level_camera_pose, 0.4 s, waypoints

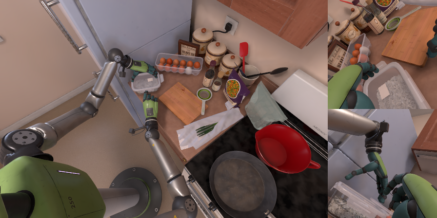R -145 745 446, -6 52 85, -4 -86 52, 41, tips 15 8 117, 15 85 118, 6 44 74, -10 40 66, -22 39 60. L -172 737 580, 0 100 0, -98 0 -18, 96, tips 15 24 116, 21 -118 116, 4 -118 118, -12 -119 114, -28 -114 95. Camera 830, -7 89 45, 100 8 0
R464686362494552585496414552041t500500500i500500500m500500500r500500500l500500500 L457684395500600500402500482096t500500500i500500500m500500500r500500500l500500500

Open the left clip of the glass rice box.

R460687366494551586496414551042m500500499l501500500 L457684395500600500400500506096t500501500i500499499l500498498
